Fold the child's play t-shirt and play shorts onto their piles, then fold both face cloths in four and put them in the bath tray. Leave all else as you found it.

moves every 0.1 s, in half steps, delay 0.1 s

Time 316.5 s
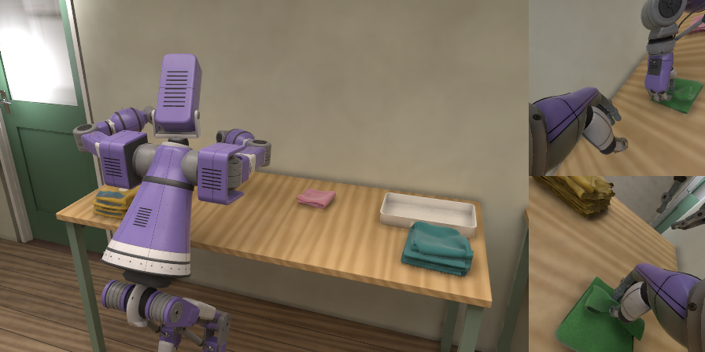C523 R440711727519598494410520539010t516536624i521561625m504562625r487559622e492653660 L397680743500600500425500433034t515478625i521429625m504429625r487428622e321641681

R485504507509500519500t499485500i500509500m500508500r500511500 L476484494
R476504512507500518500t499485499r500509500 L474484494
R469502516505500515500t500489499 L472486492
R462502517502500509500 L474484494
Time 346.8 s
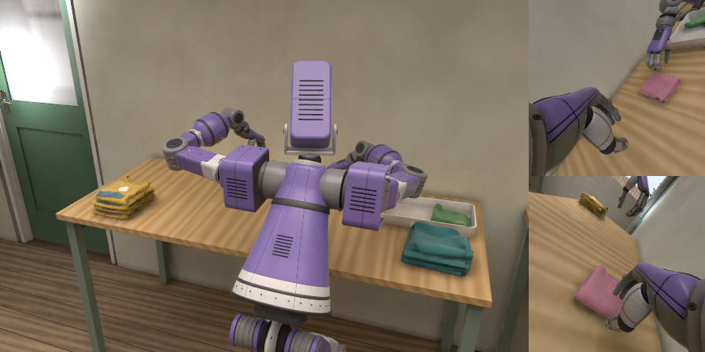C523 R568701684492599510413488548042t515518624i521575625m504575625r487576622e618659601 L488670693500600500425500434034t515478625i521429625m504429625r487428622e419639627

hold
hold
R497508500
R494514502
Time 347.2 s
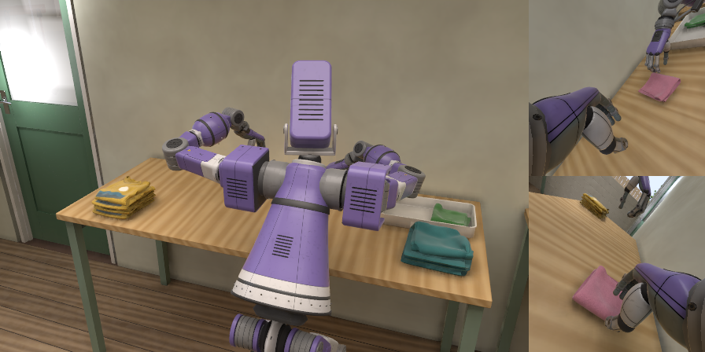C523 R567701684492599511413487548042t515518624i521575625m504575625r487576622e618659601 L488670693500600500425500434034t515478625i521429625m504429625r487428622e419639627

R491520502498500501500
R493522501500500503500
R494526502500500503500
R494528502
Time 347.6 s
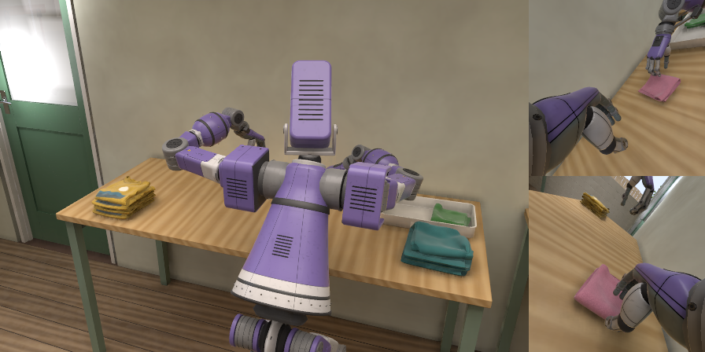C523 R565705685490599510413486548042t515518624i521575625m504575625r487576622e616661602 L488670693500600500425500434034t515478625i521429625m504429625r487428622e419639627

R494530500
R497528500
R500526500e496506498
R500526500e497506500
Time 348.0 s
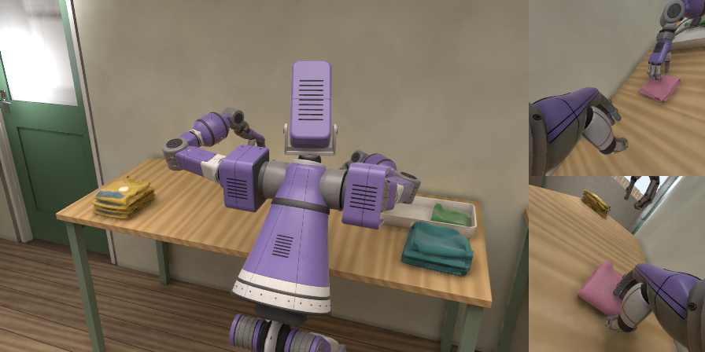C523 R564712685490599510413486548042t515518624i521575625m504575625r487576622e615665602 L488670693500600500425500434034t515478625i521429625m504429625r487428622e419639627

R500522500
R500520500
hold
hold
